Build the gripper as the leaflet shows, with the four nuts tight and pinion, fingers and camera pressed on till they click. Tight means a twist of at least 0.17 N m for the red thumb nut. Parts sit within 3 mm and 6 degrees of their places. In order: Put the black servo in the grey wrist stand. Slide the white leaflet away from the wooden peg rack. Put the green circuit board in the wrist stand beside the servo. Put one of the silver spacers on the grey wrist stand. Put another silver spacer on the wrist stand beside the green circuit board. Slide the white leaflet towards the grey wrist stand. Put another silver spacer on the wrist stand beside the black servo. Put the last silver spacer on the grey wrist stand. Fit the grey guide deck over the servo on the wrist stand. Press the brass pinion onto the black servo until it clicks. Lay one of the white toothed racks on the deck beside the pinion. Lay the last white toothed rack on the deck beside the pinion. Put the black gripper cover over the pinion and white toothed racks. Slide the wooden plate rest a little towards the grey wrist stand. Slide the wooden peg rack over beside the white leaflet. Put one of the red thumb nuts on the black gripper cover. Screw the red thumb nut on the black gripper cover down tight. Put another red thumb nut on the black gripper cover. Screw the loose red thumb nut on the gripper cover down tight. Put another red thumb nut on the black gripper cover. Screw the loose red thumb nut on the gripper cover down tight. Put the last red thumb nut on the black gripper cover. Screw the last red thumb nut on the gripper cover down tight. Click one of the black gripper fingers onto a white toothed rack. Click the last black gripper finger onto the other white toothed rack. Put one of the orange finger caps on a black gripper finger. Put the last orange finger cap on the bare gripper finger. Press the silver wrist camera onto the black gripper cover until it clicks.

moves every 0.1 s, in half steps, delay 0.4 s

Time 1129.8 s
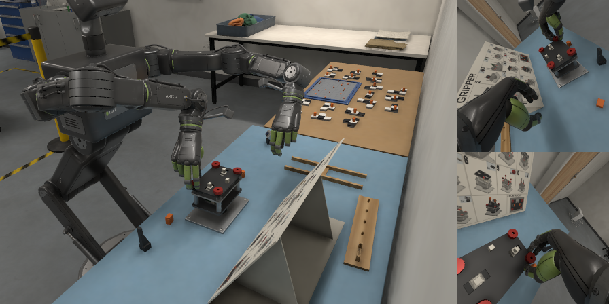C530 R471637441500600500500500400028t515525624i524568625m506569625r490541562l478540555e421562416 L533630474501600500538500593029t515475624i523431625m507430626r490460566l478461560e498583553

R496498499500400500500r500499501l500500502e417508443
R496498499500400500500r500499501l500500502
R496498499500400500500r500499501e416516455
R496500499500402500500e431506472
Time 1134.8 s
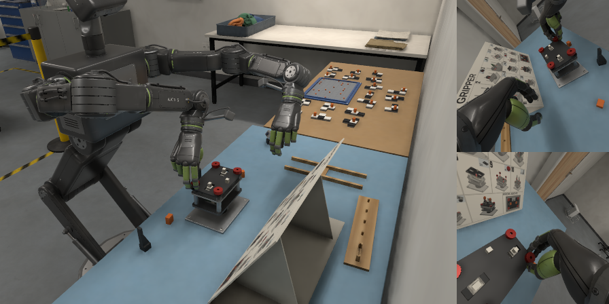C530 R470638441500600500484500401016t511532624i524564626m506563625r490543556l478542551e424566416 L533630474501600500538500593029t515475624i523431625m507430626r490460566l478461560e498583553

Rt504495500i499502500r500499503l500498505
Rt504498500m500501500r500498506l500499503
Rt502500500m500499500r500499505l501497504e499492502
Rr500500504l501499503
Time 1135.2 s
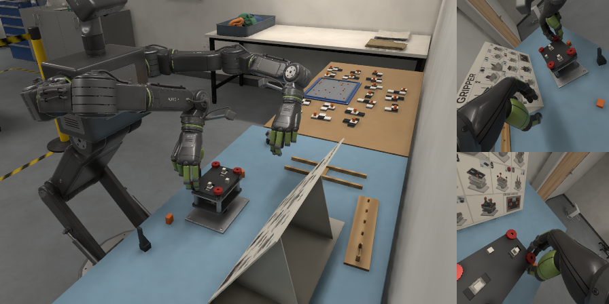C530 R471638441500600500484500401028t511526624i524570626m506569625r490542557l478542552e424566416 L533630474501600500538500593029t515475624i523431625m507430626r490460566l478461560e498583553

R497496501500494500500r500500502l501499504e498478508
R497494501500478500500t501500500r500500502e491472503
R500492500501458498500
R498494499500438500500r500500502
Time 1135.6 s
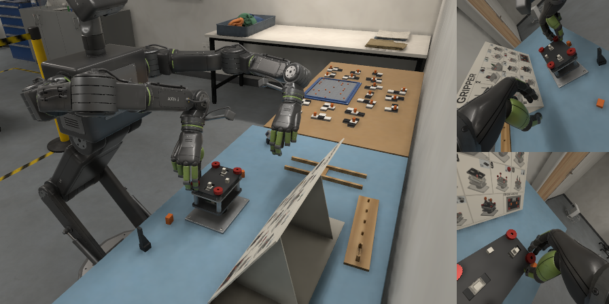C530 R471638441501600500484500401030t514524624i523569626m506569625r490541563l479539557e424564417 L533630474501600500538500593029t515475624i523431625m507430626r490460566l478461560e498583553

R496494499500424500500
R496498499500420500500
R496502501500424500500
R496504501501438498500
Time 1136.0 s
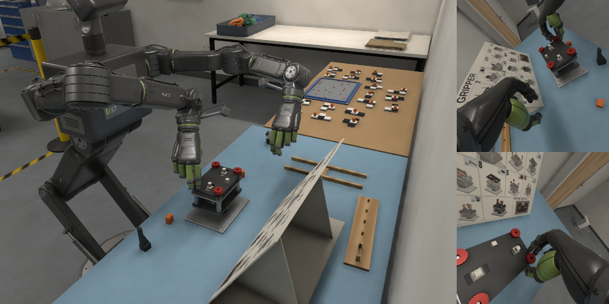C530 R471637441500600500515500401030t515524624i523569626m506569625r490541565l479539559e419560415 L533630475501600499538500593029t515475624i523431625m507430626r490460566l478461560e498583553

R497504501501456498500t500505500i500494500m500495500
R497502501500478500500
R497500501500494500500i500494500m500495500
Rt500504500i500498500m500494500
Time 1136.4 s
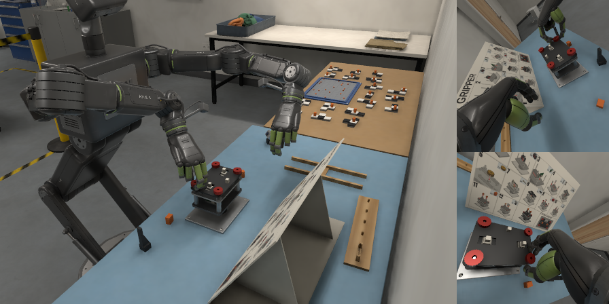C530 R470637441501600500565499424030t515524624i523569626m506569625r490541566l479539559e409560405 L533630474501600500538500593029t515475624i523431625m507430626r490460566l478461560e498583553

Rt500504500m500500499
Rt500501500i500497499m500498499
Rt501509497i499492498m500494497r500500498l500500499
Rt501517494i498488496m500489496r500500497l500500497
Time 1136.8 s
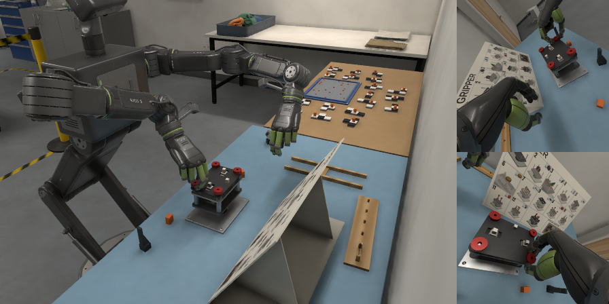C530 R470638441501600500572499431020t515529624i524564626m506564626r490541566l479539559e406561404 L533630474501600500538500593029t515475624i523431625m507430626r490460566l478461560e498583553

Rt502522492i498486496m499487495l501500497
Ri498487495r500500497
R497500501500504500500i498487495m499487495r500500497l501501497
R497500501500516500500
R497498503500532500500t503522492i498487496m500488495r500500497
R497498503502548501500i498488496r500500497l500500498e539498529
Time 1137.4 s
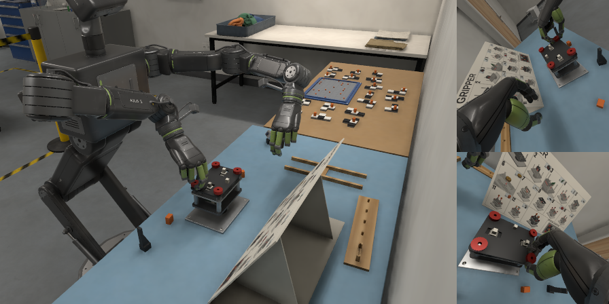C530 R470638441501600500572499430016t515532624i524562626m506563625r490541563l479539557e406561404 L533630474501600500538500593029t515475624i523431625m507430626r490460566l478461560e498583553

R497498503502558501500
R496500505499562502500t507521492m500486494r500501497l500501498
R495500503499564502500
R493500502500564500500t506520493m499483493l500501499e538508533
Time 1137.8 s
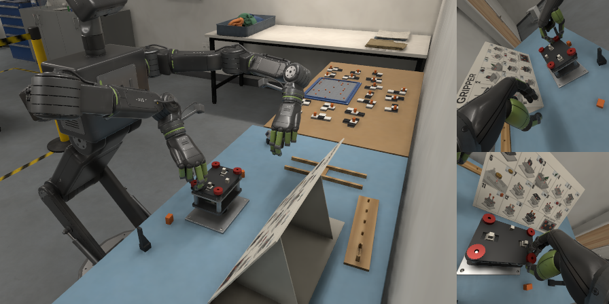C530 R471638441501600501555500416016t512532624i524561625m506564626r490541560l479540554e412561407 L533630474501600500538500593029t515475624i523431625m507430626r490460566l478461560e498583553

R493500502500560500500
R493500502501550503500r499501499l500501499
R491500503501536503500t503518494m499484494
R491500503501518503500
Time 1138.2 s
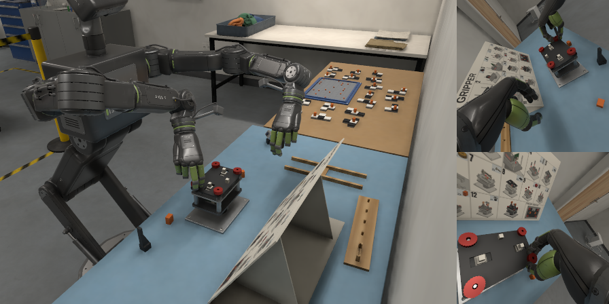C530 R472638442502600500512500401015t514533623i524560625m507566626r490541557l479541552e420562414 L533630474501600500538500593029t515475624i523431625m507430626r490460566l478461560e498583553

R488500505501506503500t499515494i498493498r500501499
hold
hold
Rt498509497i499496498m499488496
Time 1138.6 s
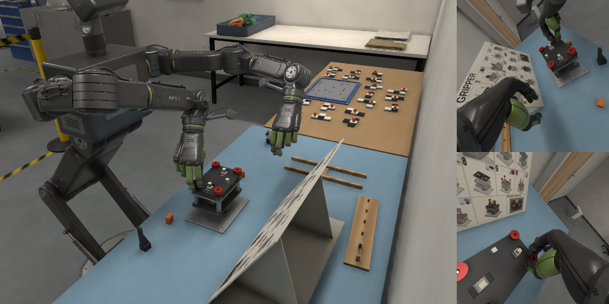C530 R472638441501600500486500401010t519537623i524557624m506567626r490542556l478542551e424564417 L533630474500600500538500593029t515475624i523431625m507430626r490460566l478461560e498583554

Rt500502499i500499499m500497499
R488498505t500498500i500502500m500501500
Rt500496500i500503500m500503500
Rt499494501i500507500m500504500r500499501l500500501
Rt497491501i499507500m500503499r500498504l500499504
Rt497493501i499506500r500497505l500499503
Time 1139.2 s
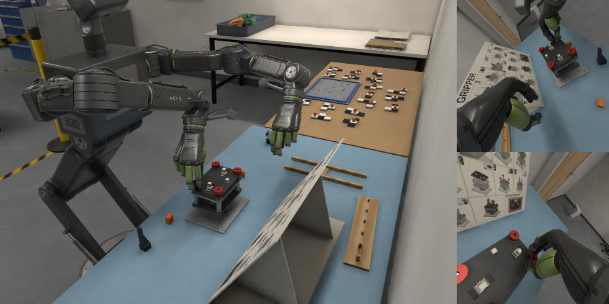C530 R472638442501600500485500401012t520536623i524559625m507568626r490543556l478542551e424564418 L533630474501600500538500593029t515475624i523431625m507430626r490460566l478461560e498583554

Rt497495501i498504500m500498499r500499506l501498506
Rm500497500l500500503
Rt498499500i499500500r500500502l500500503
R498496499500496500500i500498500m500498500r500500502l500500502
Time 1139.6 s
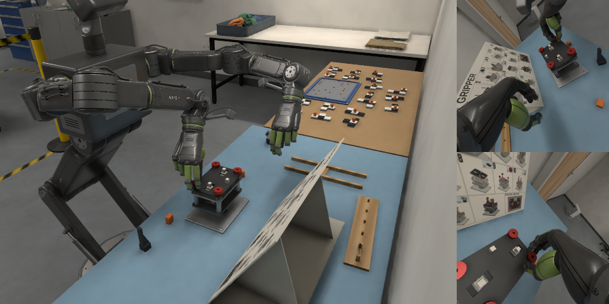C530 R471638442500600500485500401026t518529624i525568625m507572626r490541558l478541553e424564418 L533630475501600499538500593029t515475624i523431625m507430626r490460566l478461560e498583553

R495494496500478500500r500500502
R493492496501458498500r500500502
R495492496501438498500r500500502
R496494499500424500500l500499501e458482468
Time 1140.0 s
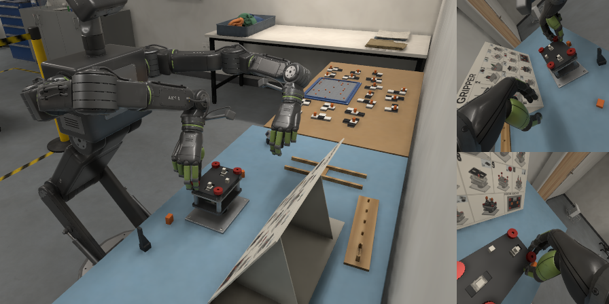C530 R471638442500600500485500401030t516525624i523571625m507570626r490540563l478540557e424564417 L533630474501600500538500592029t515475624i523431625m507430626r490460566l478461560e498583553

R496498499500420500500
R496500499501424498500
R496504499500438500500
R497504501500456500500t500504500i500496500m500494500l501500500
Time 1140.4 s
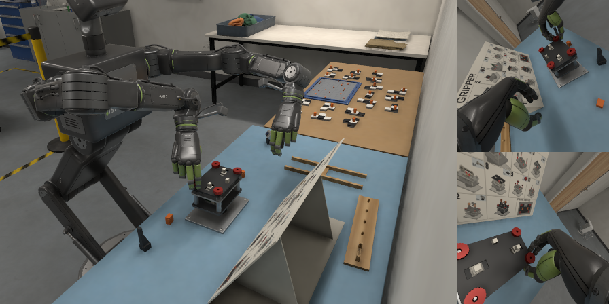C530 R470637441501600501522500402028t515525624i523569625m507569626r490540565l478540558e417561411 L533630474501600500538500593029t515475624i523431625m507430626r490460566l478461560e498583553

R497502501501478498500
R497500501501494498500i500496500m500494500
Rt500503500i500495500m500499499
Rt500503500i500495500
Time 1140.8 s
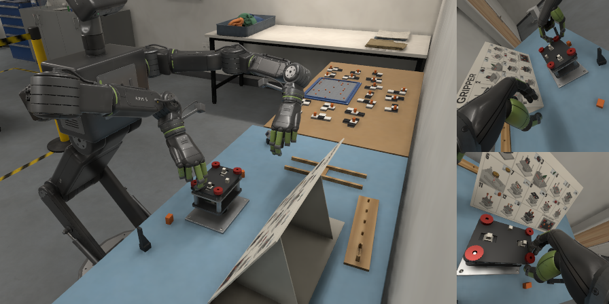C530 R470637441500600500568500426028t515525624i523569625m507569626r490540566l478539559e407562404 L533630474501600500538500593029t515475624i523431625m507430626r490460566l478461560e498583553

Ri500501500
Rt500505499i499496499m500496499
Rt501515495i499491497m499490497r500500497l500500498
Rt503524491i498484495m499485495
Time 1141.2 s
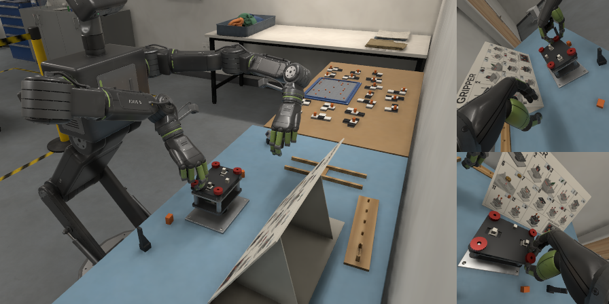C530 R470638441501600500572500431020t515529624i524565626m507565626r490540566l479539559e406562403 L533630474501600500538500592029t515475624i523431625m507430626r490460566l478461560e498583553

Rt503525490m499485494r500500497l501500497
Ri497485495r500500497l501501497
Rt503521492i498487496m500488495r500500497
R497498501500504500500t502517495i498489497m500490496r500500497l500500498
R497498501500516500500t502519493i498488496m499489495r500500497l500500498e517494514
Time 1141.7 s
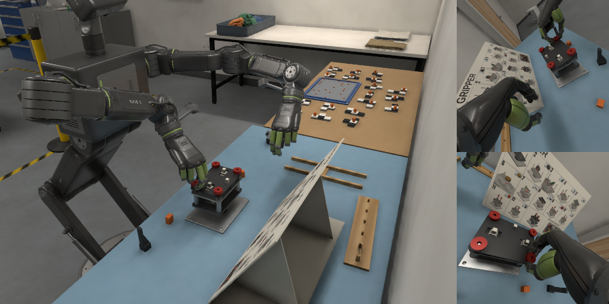C530 R470638441501600500572500430016t515532624i524563625m506563625r490540563l479539557e406562403 L533630474501600500538500593029t515475624i523431625m507430626r490460566l478461560e498583553

R497500503500532500500t503522492i497487496m499487495l500500498
R497500503499548502500t504525490i497485495m499486494r500501497l500501498
R497498503499558502500l500501498
R496500505500562500500t507525490m499484493e546504535
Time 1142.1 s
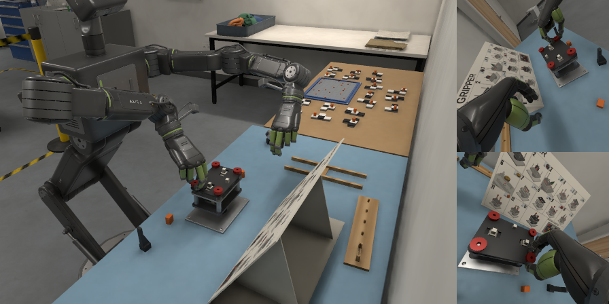C530 R470638441501600501568500427016t515532624i524563626m506563625r490540560l479540554e407561404 L533630474501600500538500593029t515475624i523431625m507430626r490460566l478461560e498583553

R496500505500564500500t509524491r499501499l500501499
R497498503500564500500t512524491l500501499
R499498504502560501500
R499498504502548501500t513524490i497484494r500502499
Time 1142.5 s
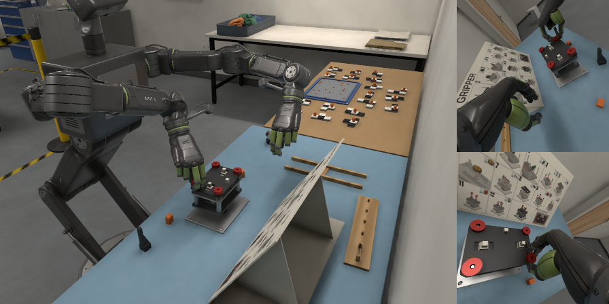C530 R471638441501600500534500406015t509533623i525563625m506564626r490541557l479541552e416562410 L533630474501600500538500593029t515475624i523431625m507430626r490460566l478461560e498583553

R499500504499534502500e519506519
R499500504500518500500
Rt514523491i495484494
R499498504502504501500
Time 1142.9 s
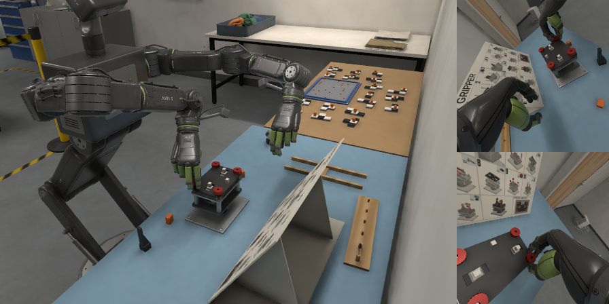C530 R471638441501600500493500400014t510534623i525563626m505563625r490542556l478542551e422564416 L533630474501600500538500593029t515475624i523431625m507430626r490460566l478461560e498583553

hold
Rt515524490
Rt511516495i497489496m500491496
Rt502504499i499497499m500498499
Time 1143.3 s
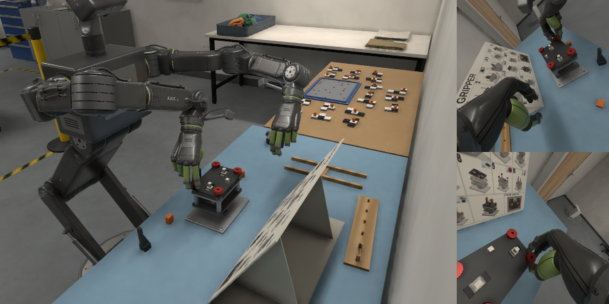C530 R471638441501600500485500401013t510534623i526562625m505563625r490543556l478542551e424564417 L533630474501600500538500593029t515475624i523431625m507430626r490460566l478461560e498583553

Rt499498500i500501500m500501500
Rt499496500i500503500m500503500
Rt501493501i500506500m500505500r500499501l500500501
Rt504492501i499505499m501505499r500497503l500498504
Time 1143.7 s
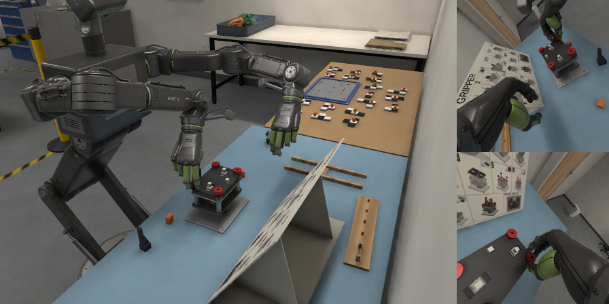C530 R471638442501600500485500401015t510534623i526563626m505564625r490543556l478542551e424564417 L533630474501600500538500592029t515475624i523431625m507430626r490460566l478461560e498583553

Ri498504499r500498506l500499503
Rt504497501i497502500m501500500r500500505l501498505
Ri498500500r500500503
R498496499i499499500r500500502l500500503
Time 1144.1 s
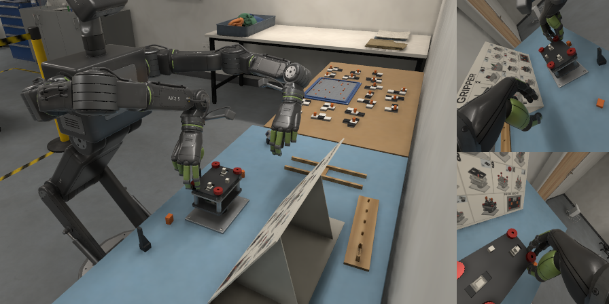C530 R471638442500600500484500401026t510528624i526569625m505569626r490542557l478541552e424564417 L533630475501600500538500593029t515475624i523431625m507430626r490460566l478461560e498583553

R496496499500494500500t502500500i500498500r500500502l500500503
R497494497500478500500r500500502l500500502
R497492495500458500500r500500502
R497492497501438498500r500500502l501500501
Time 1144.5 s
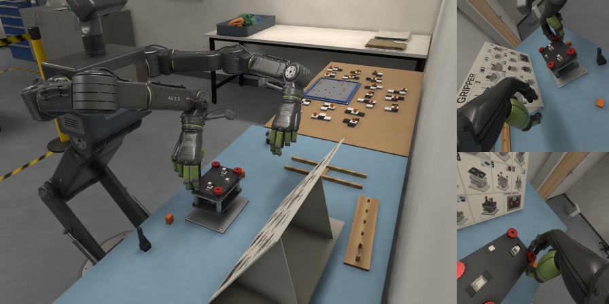C530 R471638442500600500484501401030t514525624i524570625m506569626r490541562l479539557e424564417 L533630475501600500538500593029t515475624i523431625m507430626r490460566l478461560e498583553

R496494499501424498500e456486465
R496498499500420500500r500499501
R496500499500424500500r500499501
R496504499500436500500e454502467
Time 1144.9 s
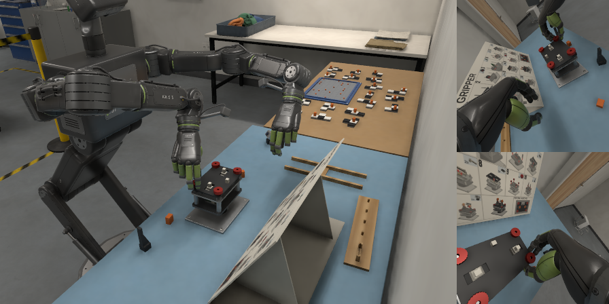C530 R471637441501600501514500401029t515525624i524569625m506569626r490541565l478539559e419563413 L533630474501600500538500593029t515475624i523431625m507430626r490460566l478461560e498583553

R496504499501456498500t500504500i500496500m500495500
R497502501501478498500
Rt500504500i500496500m500494500
Rt500504500i500495500m500494500
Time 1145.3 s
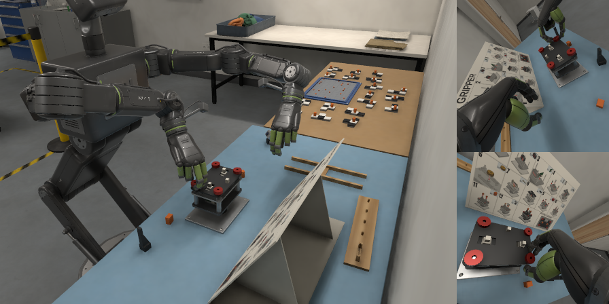C530 R470637441500600500565500424029t515525624i524569625m506569626r490540566l479539559e408561405 L533630474501600500538500593029t515475624i523431625m507430626r490460566l478461560e498583553

Rt500504500i500495500m500499499
Rt500504500i500501500m500500499
Rt500507498i499497499m500495498r500500499
Rt501516494i498491497m500489496r500500497l500500498
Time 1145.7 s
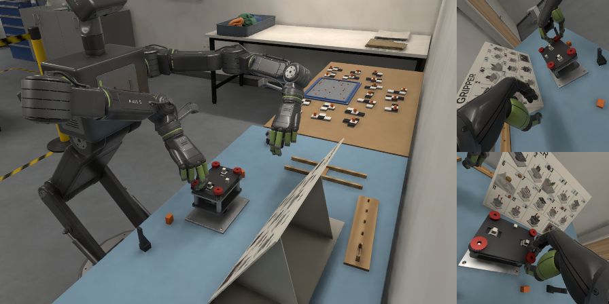C530 R470638441501600500572500431020t515529624i524565625m506564626r490540566l479539559e406562403 L533630474501600500538500593029t515475624i523431625m507430626r490460566l478461560e498583553

Rt502518494i498489497m500488496
Rt502518493i498488496m500487495r500500497l501500497
Rt502518494r500500497
Rr500500497l501500498
R497498501500504500500t502521493r500500497l500500498
R497498503500516500500t502524491i498488496m499487494r500500497l500500498
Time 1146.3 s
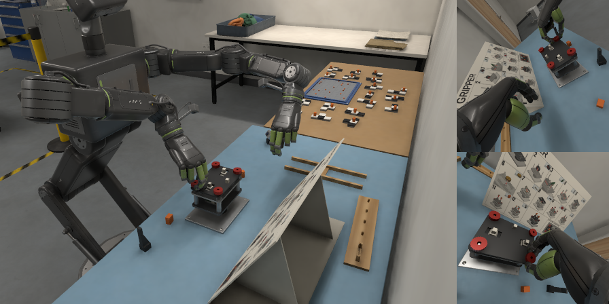C530 R470638441501600500572500431016t515532624i524563625m507563625r490540563l479539557e406562403 L533630474501600500538500593029t515475624i523431625m507430626r490460566l478461560e498583553

R497498503500532500500t503525490i498487496m499486494l500500498
R496498505500548500500t503526490m499485494r500501497l500501498
R496498505500558500500i498486495m499484493l500501498e547500536
R496500505499562502500t507525490
R496500505499564502500
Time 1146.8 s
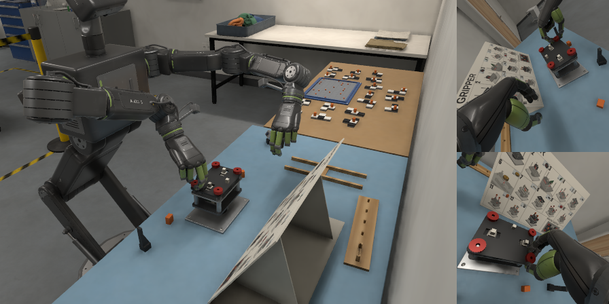C530 R470638441501600500566500425016t514532624i524563625m507563625r490540559l479540554e409562405 L533630474501600500538500593029t515475624i523431625m507430626r490460566l478461560e498583553

R496500505502564501500t512525490i497489496m497481492r499501499l500501499
R496500505502560501500e533512527
R498498506502548501500t515524491i496487496
R501498504500534500500i496485495m500487494r500502499
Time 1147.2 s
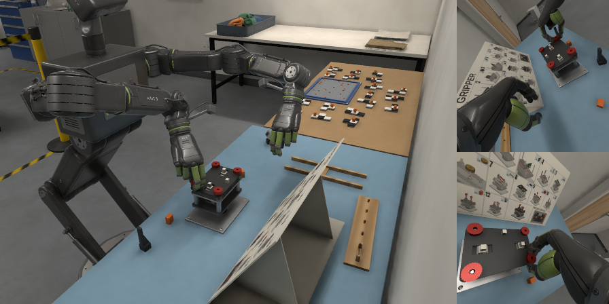C530 R471638441501600500529500404015t508533623i525561625m508565626r491541557l479541552e418563412 L533630474501600500538500593029t515475624i523431625m507430626r490460566l478461560e498583553

R503498505500518500500t515523491i495483494
hold
hold
Rt510516495i498488496m500492497
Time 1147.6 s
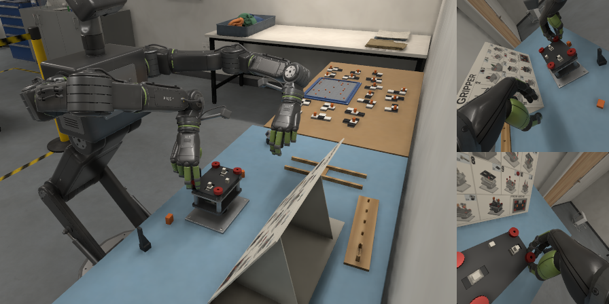C530 R470638441500600500490500401012t509534623i525564626m505560625r490541556l478542551e423565416 L533630474501600500538500593029t515475624i523431625m507430626r490460566l478461560e498583553

Rt502504499i500497499m500498499
Rt500499500i501501500m500501500
R503498503t500497500i500503500m500503500
Rt501493500i500506500m500506499r500499501l500500501
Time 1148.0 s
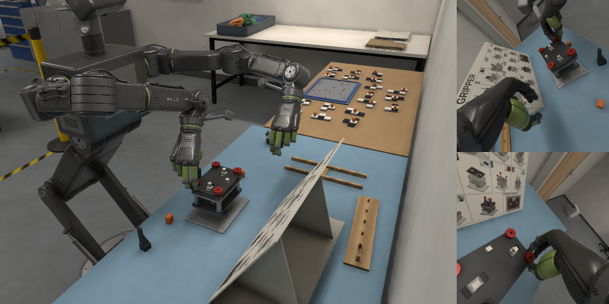C530 R470638441500600500485500401013t511534623i524564626m505560625r490543556l478542551e424565417 L532630474501600500538500592029t515475624i523431625m507430626r490460566l478461560e498583553

R501498503t503492501i499505500m501507500r500498504
Rt504494501i499504499m501506499l501498505
Ri499500500m501504500r500499507l500499503
Ri500498500m501500500r500499505l501497504
Rr500499504l501498503e501492504
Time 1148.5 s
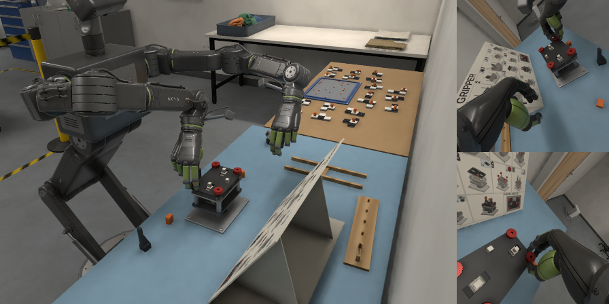C530 R470638442500600500485500401023t510529623i525569626m505566625r490542556l478542552e424565417 L533630474501600500538500593029t515475624i523431625m507430626r490460566l478461560e498583553

R498496499500496500500t501500500i500498500m500498500r500500502e498480508
R499492497500478500500r500500502l500500502e489474501
R497490495500458500500e477476486
R497492497500438500500e465486470
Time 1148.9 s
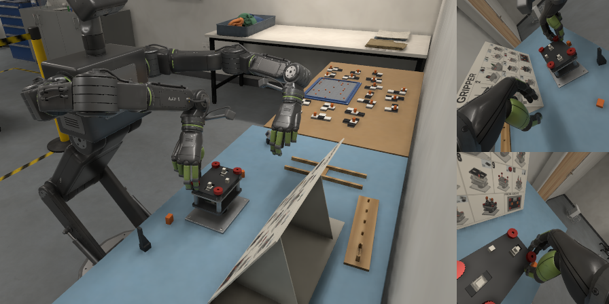C530 R471638442500600500485500401030t514525624i524570626m506570625r490540563l479539556e424564417 L533630475501600500538500593029t515475624i523431625m507430626r490460566l478461560e498583553

R496496499500424500500r500500501l500501501e456498459
R496498499501420498500
R496500499501424498500
R496504501500438500500
